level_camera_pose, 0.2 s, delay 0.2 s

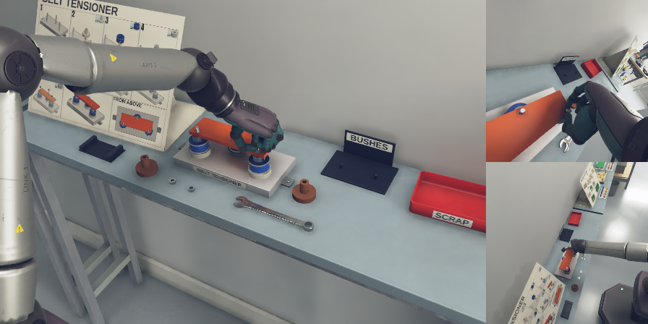R -6 683 849, 1 100 0, 100 -1 3, 1, tips 13 35 106, 19 58 109, 7 45 63, -10 42 56, -22 41 51. Base. Camera 1641, -4 64 77, 100 6 0
R499671462501600500600499503001t500500500i500500500m500500500r500500500l500500500 B500500500

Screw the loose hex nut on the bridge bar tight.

R498669462500600500596500528008t500495500i499506500l501500500
